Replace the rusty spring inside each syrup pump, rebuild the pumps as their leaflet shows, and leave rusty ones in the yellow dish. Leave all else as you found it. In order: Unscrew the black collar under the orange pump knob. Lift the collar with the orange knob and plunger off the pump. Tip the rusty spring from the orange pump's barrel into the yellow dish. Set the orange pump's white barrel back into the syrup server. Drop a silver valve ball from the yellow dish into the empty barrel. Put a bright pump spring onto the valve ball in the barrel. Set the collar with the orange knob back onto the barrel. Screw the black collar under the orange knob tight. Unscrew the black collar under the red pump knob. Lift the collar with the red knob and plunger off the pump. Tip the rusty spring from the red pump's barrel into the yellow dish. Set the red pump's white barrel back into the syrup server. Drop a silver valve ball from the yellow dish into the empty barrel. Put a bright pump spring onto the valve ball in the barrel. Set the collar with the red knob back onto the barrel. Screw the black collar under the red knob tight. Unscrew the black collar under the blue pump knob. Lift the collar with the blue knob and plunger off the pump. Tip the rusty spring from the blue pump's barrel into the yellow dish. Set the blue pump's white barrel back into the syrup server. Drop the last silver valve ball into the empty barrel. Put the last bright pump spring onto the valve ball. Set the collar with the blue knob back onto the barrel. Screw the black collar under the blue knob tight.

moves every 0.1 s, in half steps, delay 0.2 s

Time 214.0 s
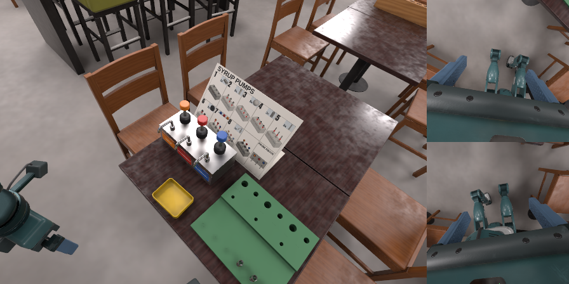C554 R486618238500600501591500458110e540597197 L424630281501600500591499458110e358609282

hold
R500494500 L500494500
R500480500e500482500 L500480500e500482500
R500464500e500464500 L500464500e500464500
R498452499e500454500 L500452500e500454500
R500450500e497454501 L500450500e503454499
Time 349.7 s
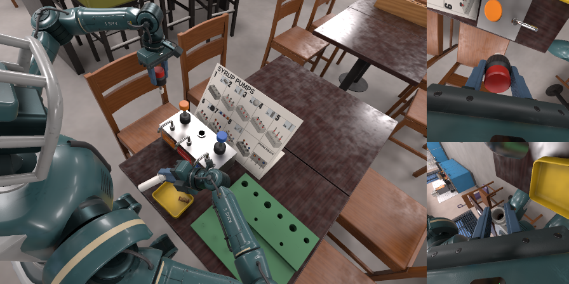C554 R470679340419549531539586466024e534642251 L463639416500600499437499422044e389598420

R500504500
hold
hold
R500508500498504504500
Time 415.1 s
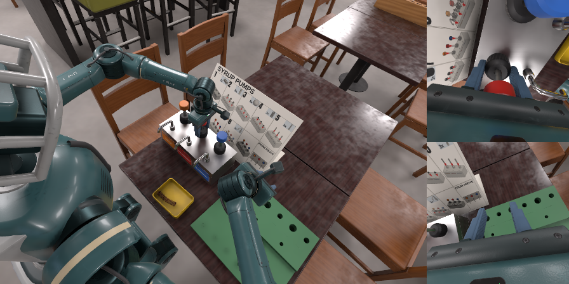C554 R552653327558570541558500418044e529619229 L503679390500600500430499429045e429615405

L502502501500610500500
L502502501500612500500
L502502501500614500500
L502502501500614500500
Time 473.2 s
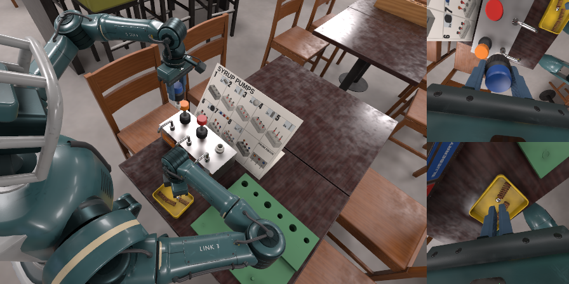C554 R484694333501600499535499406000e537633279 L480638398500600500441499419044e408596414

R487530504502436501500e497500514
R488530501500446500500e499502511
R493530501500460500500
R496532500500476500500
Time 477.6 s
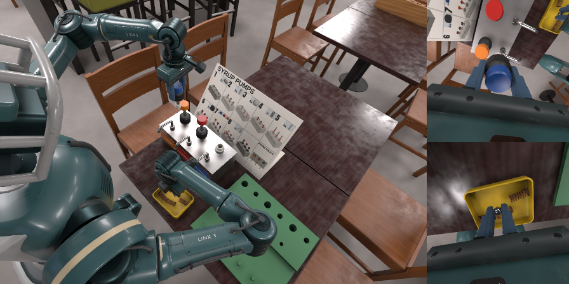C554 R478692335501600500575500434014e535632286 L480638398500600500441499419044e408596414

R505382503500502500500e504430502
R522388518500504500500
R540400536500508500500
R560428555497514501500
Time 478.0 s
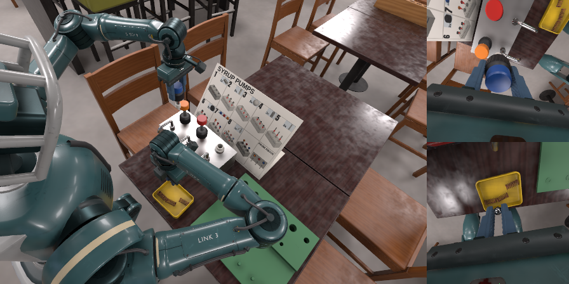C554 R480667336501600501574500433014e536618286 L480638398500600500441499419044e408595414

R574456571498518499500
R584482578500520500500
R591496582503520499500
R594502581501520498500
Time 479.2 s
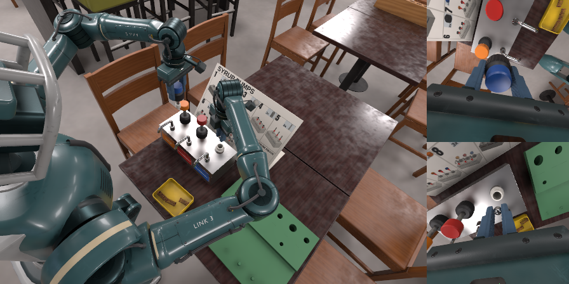C554 R520669372500600500551499414014e532619298 L480638398500600500441499419044e408595414

R500530500
R500516500
R500506500
hold
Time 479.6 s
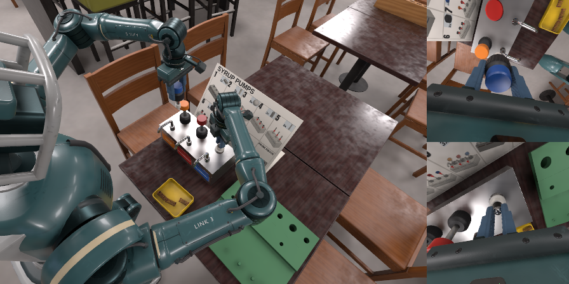C554 R520676372501600500551500414014e532623298 L480638398500600500441499419044e408596414

hold
R500500500500502500514
R500500500500502500510
hold
hold
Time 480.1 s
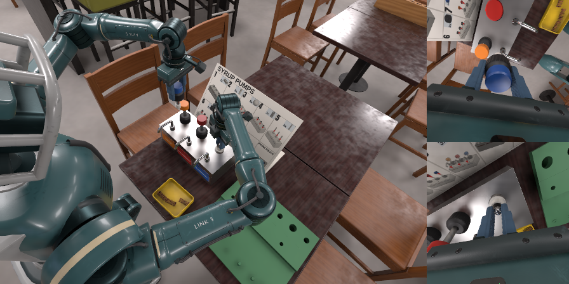C554 R520676372501600500550500413014e532623298 L480638398500600500441499419044e408596414

hold
hold
R500494500500500500516
R500482500
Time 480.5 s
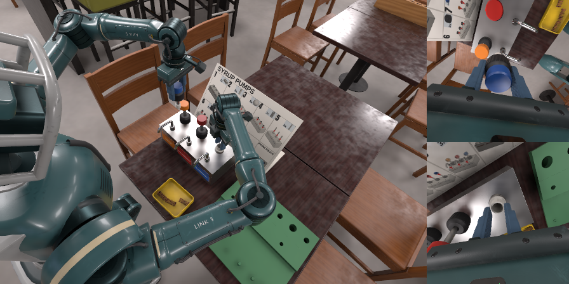C554 R520676372501600500550500413024e532623298 L480638398500600500441499419044e408596414

R500460500e501472498 Le501500498
R500432496
R506422483
R514424464
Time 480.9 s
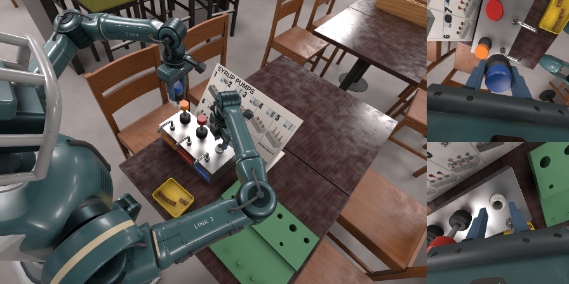C554 R520668372501600500550500413040e532618298 L480638398500600500441499419044e408596414

R522450435
R530480405
R536504384
R538514376
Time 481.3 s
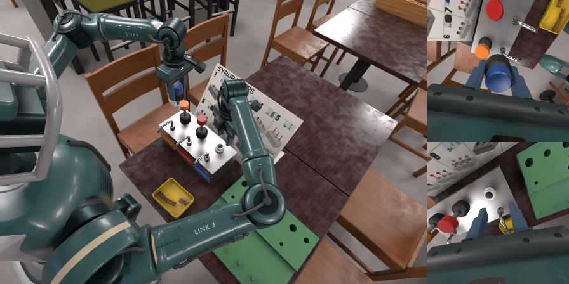C554 R523657362501600500550500413040e536613285 L480638398500600499441499419044e408596414

R538516376
R538516376
R538518376
R538518376
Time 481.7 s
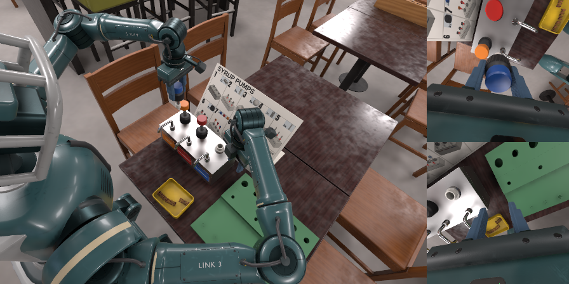C554 R533660333501600500550500413040e538617258 L480638398500600499441499419044e408596414

R539516379
R537516378
R537516378
R537516378
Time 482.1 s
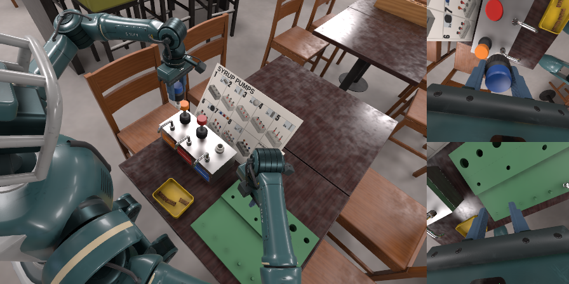C554 R541663307501600500550500413040e531619232 L480638398500600499441499419044e408596414

R537518378
R539516379
R538522380e434502431
R537534382e435506442 Le503502499
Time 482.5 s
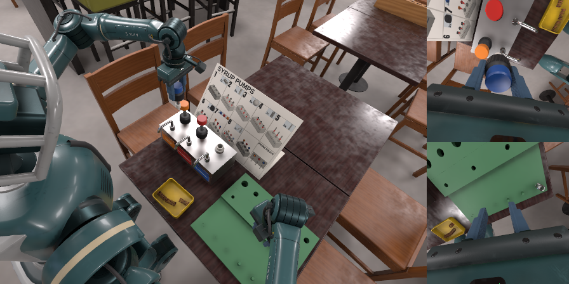C554 R549667281500600500550500413040e517619212 L480638398500600499441499419044e408596414

R532554397
R523574424
R511584452
R505578473
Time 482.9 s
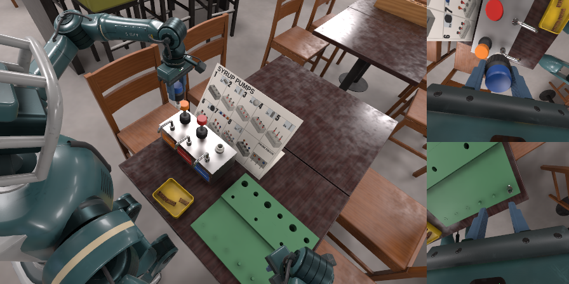C554 R556678259500600500550500413040e506620203 L480638398500600500441499419044e408596414

R501560489
R501542498
R499524502
hold
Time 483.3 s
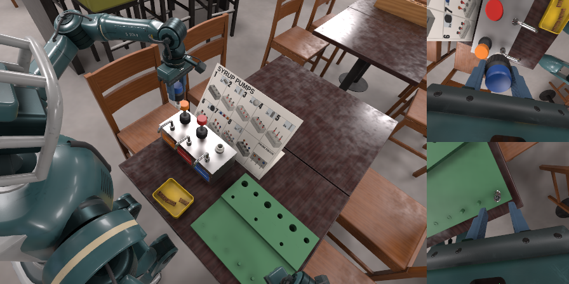C554 R556691256500600500550500413040e506619203 L480638398500600500441499419044e408596414

hold
hold
R502512501
R504526502
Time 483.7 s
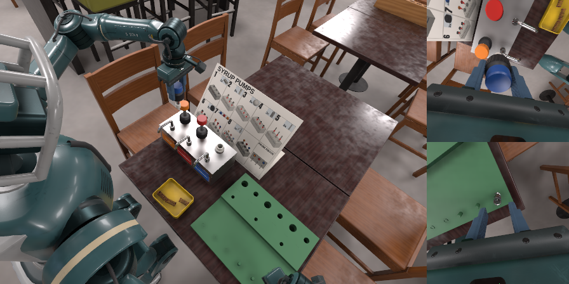C554 R556693256500600500550500413040e506619203 L480638398500600500441499419044e408596414

R505538503
R504540504
R503532504
R500522500500500500469
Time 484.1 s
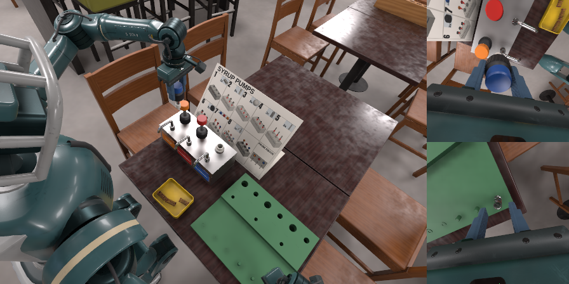C554 R557699256500600500550499413040e508619205 L480638398500600500441499419044e408596414

R500512500
hold
R499502502
hold
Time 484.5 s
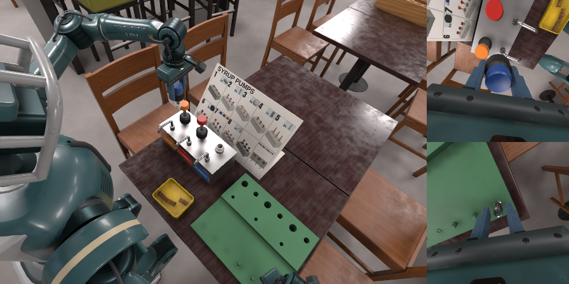C554 R557703257500600500550500413020e510620206 L480638398500600500441499419044e408596414

hold
hold
R501488498
R501472498e489502490
R501448498e485504486
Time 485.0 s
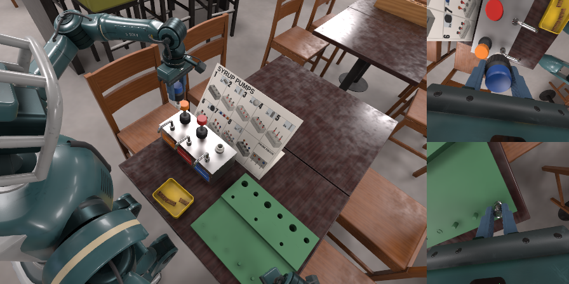C554 R557702257500600500550499413016e509619205 L480638398500600500441499419044e408596414

R500426496e479502485
R502404496e481502488
R503390499500500500500
R498384513
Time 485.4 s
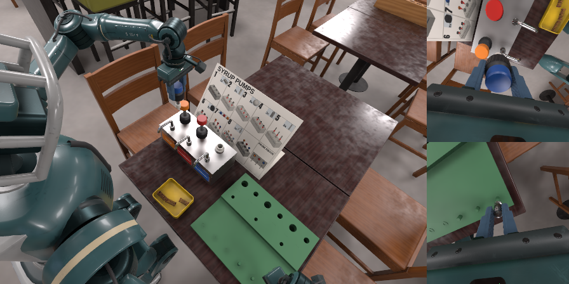C554 R557687256501600500550500413016e505620202 L480638398500600500441499419044e408596414

R491390531
R483410561
R475430590
R466454611
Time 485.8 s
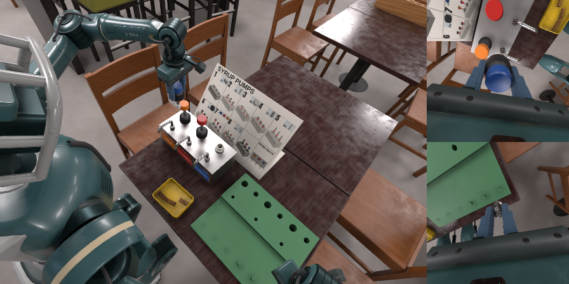C554 R556666260501600500550500413016e508620205 L480638398500600500441499419044e408596414

R460474623
R459484629
R457486633
R460486632e564490604
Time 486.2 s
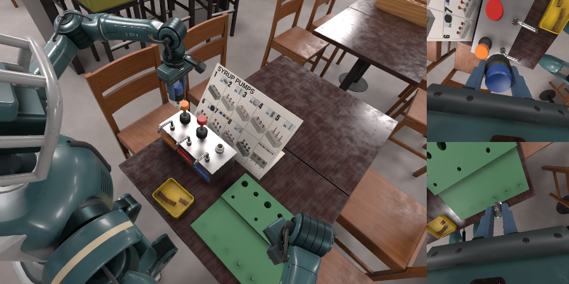C554 R549657284501600499550499413016e522619219 L480638398500600500441499419044e408596414

R463486631e557486609
R464484632e548482618
R463486631
R462484629
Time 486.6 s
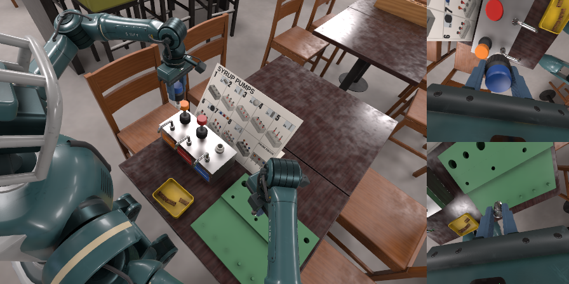C554 R539654316501600499550499413016e535616243 L480638398500600500441499419044e408596414

R461482626
R460482628
R459484629
R460486623
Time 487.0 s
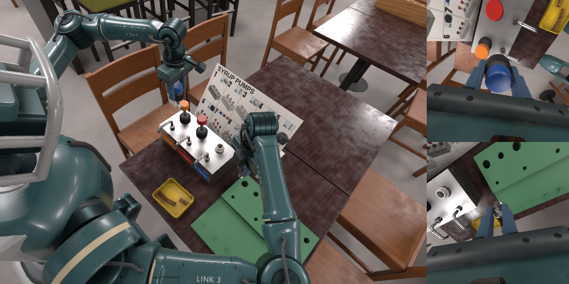C554 R532651340500600499550499413016e538613271 L480638398500600500441499419044e408596414

R462490615
R469506596
R477528571
R488558541
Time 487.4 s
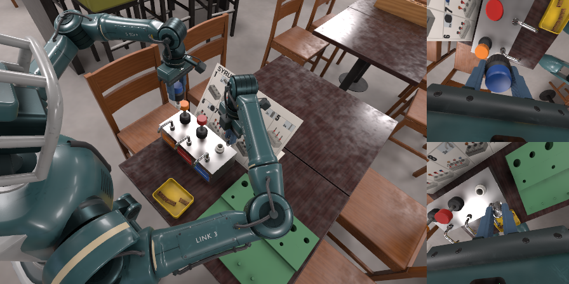C554 R522649368501600499550499413016e532611295 L480638398500600500441499419044e408596414

R498578517e501530503
R501578503
R501560498
R499542497
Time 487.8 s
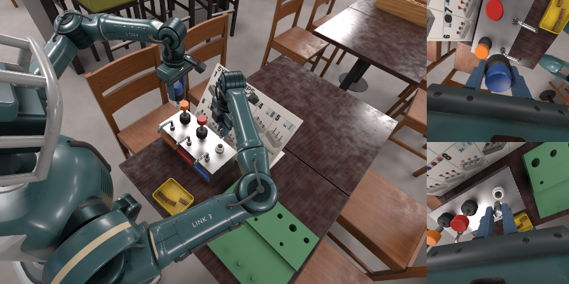C554 R520661373501600500550499413016e531616299 L480638398500600500441499419044e408596414

R500530500
R500516500
hold
hold
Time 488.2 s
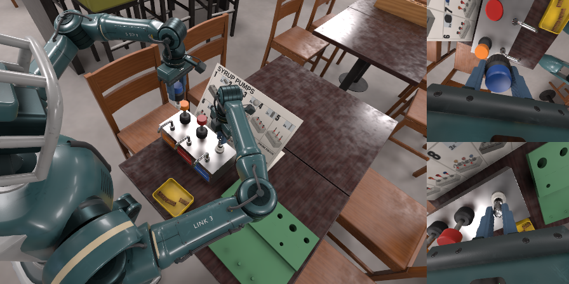C554 R520669373501600500550500413016e532620298 L480638398500600500441499419044e408596414

hold
R503500499
R505502498
R504504500
R502504501
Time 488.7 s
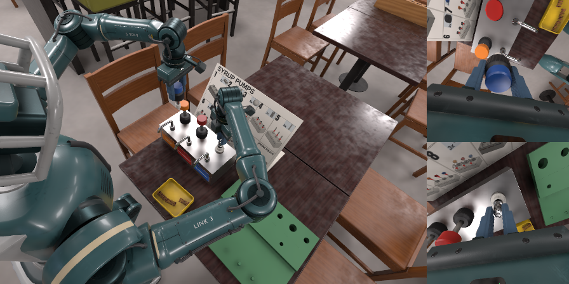C554 R521670373501600500550500413016e532620298 L480638398500600500441499419044e408596414

R500506500
R500506500
R501510498
R501514498
R501516498
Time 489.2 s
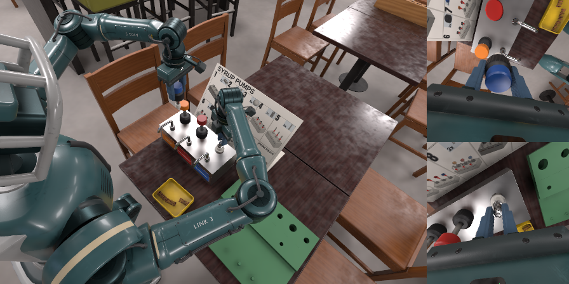C554 R521670373501600500550500413016e532620298 L480638398500600500441499419044e408596414

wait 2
R500510500
R500504500
R500500500
R500498500
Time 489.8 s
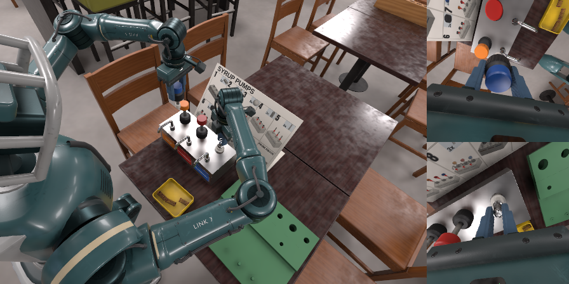C554 R521670373501600500550500413016e532620298 L480638398500600500441499419044e408596414

hold
R498498499
R499500497
R499504497
R500510500
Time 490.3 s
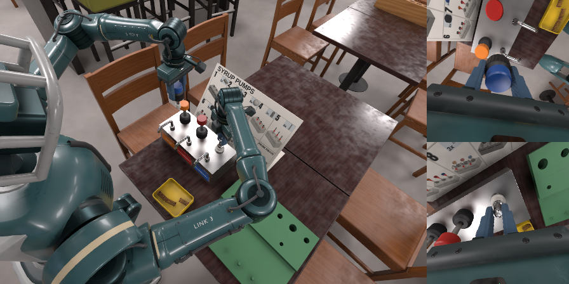C554 R521670373501600500550500413016e532620298 L480638398500600500441499419044e408596414

R500514500
R500516500
hold
hold
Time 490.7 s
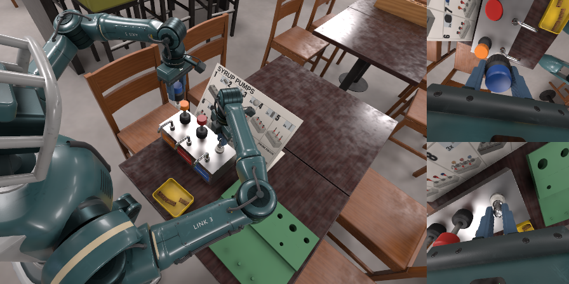C554 R521670373501600500550500413016e532620298 L480638398500600500441500419044e408596414

R501510498
R500504500
hold
R499504502
hold
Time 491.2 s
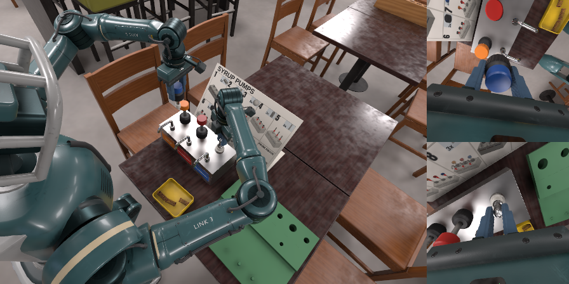C554 R521670373501600500550500413016e532620298 L480638398500600500441499419044e408596414

R498504504
R499506502
R500508500
R501506498
R500506500
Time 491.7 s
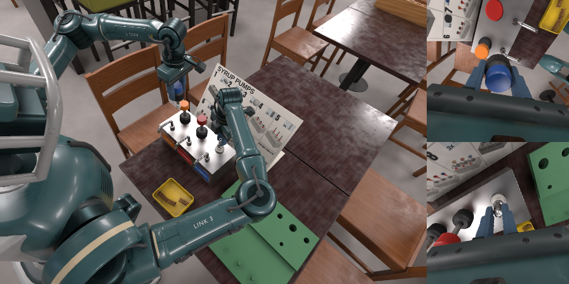C554 R521671373501600500550500413016e532621298 L480638398500600500441499419044e408596414

R500504500
hold
hold
R500506500
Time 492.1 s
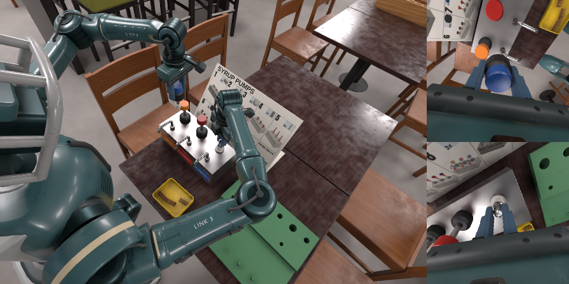C554 R521672373501600500550500413016e532621298 L480638398500600500441499419044e408596414

R500510500
R500512500
R500510500500500500515
R500508500500500500510
